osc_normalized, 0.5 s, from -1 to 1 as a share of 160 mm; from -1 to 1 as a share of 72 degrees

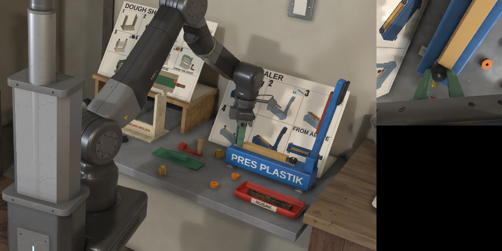R 570 -289 82, -1 1 -100, -94 -35 0, 24. Base. Camera -1113 -568 866, 88 24 -40, 30 -95 10

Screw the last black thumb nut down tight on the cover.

[-0.002, -0.001, 0.001, -0.002, 0.000, -0.521, 0.76, 0.000, 0.000, 0.000]
